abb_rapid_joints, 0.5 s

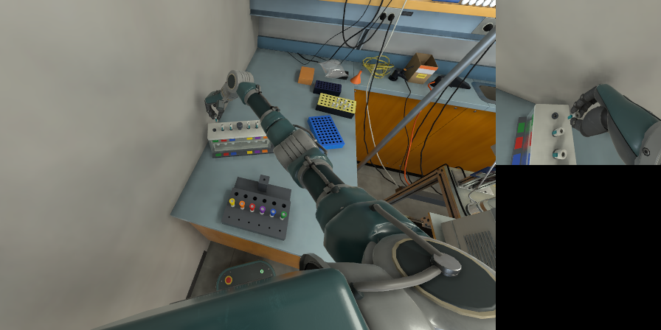R joints 57 8 -34 46 56 -61 -39, 730 -11 187, 5 5 -100, 62 78 8, 5, tips 15 36 124, 24 56 126, 6 56 125, -10 42 58, -22 41 53. Torso joints 910. Base. Head -13 58. Camera 123 -18 736, 51 -11 -85, -22 -98 0
MoveAbsJ [57.2,7.6,-33.9,46.1,56.0,-61.4,-38.6], vmax, fine, tool0;
g_MoveTo 5.3;
Set_thumb [15.4,35.7,124.3];
Set_index [24.1,56.3,125.8];
Set_middle [5.8,55.7,125.3];
Set_ring [-9.8,41.9,57.6];
Set_little [-21.9,41.0,52.8];
Set_torso [909.7];
Set_base [0.0,0.0,0.0];
Set_head [-12.6,58.0];

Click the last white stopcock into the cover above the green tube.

MoveAbsJ [53.7,8.1,-34.7,52.0,54.5,-62.3,-34.5], vmax, fine, tool0;
g_MoveTo 0.0;
Set_thumb [15.5,41.9,122.5];
Set_index [23.2,52.4,124.6];
Set_middle [5.8,52.9,124.2];
Set_ring [-9.8,41.9,58.6];
Set_little [-21.7,41.0,52.8];
Set_base [0.0,0.1,0.0];
Set_head [-12.7,58.0];
